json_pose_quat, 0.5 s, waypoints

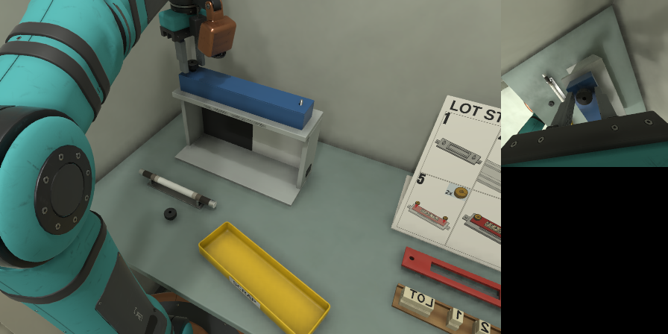R 527 107 252, 0 0 -100, 92 -40 0, 38. Camera -112 -262 627, 68 24 -69, 34 -94 2
{"arm": {"position": [0.527, 0.107, 0.252], "rotation": [0.001, -0.836, -0.548, 0.000], "gripper": 0.038}}

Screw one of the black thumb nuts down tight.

{"arm": {"rotation": [0.002, -0.456, -0.890, 0.002]}}
